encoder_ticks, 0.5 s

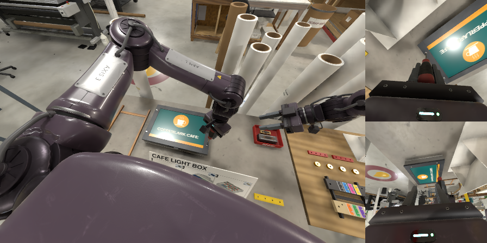R joints 87 59 -92 88 -63 38 33, 517 -187 1175, -6 71 -71, -100 -8 1, 47. L joints 100 11 -111 99 -70 6 145, 424 -1 1093, 0 0 -100, 52 85 0, 29. Torso joints 930. Base. Head 23 57. Camera 122 25 1627, 49 21 -84, 39 -92 0
3033,2714,1003,3050,1332,2485,2419,47,3182,2176,787,3172,1252,2121,3702,29,930,0,0,2048,2308,2699

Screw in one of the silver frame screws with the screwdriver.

3033,2713,1003,3049,1332,2485,2419,47,3171,2172,780,3162,1259,2112,3697,0,930,0,0,2048,2308,2699
